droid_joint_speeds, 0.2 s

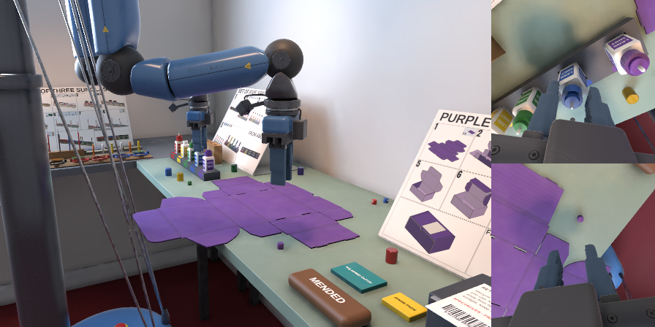R joints 37 -5 105 0 -100 13, 337 -411 147, 0 0 -100, -77 -64 0, 30. L joints -2 -5 95 0 -90 -41, 401 201 91, 0 0 -100, -69 -72 0, 34. Torso joints 793. Base. Camera -81 -1070 366, 44 86 -24, 89 -46 -1

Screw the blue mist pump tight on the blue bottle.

[0.00, 0.00, 0.00, 0.00, 0.00, 0.00, 0.68, 0.01, 0.00, 0.00, 0.01, 0.01, 2.22, 0.64, 0.000, 0.000, 0.000, 0.00]
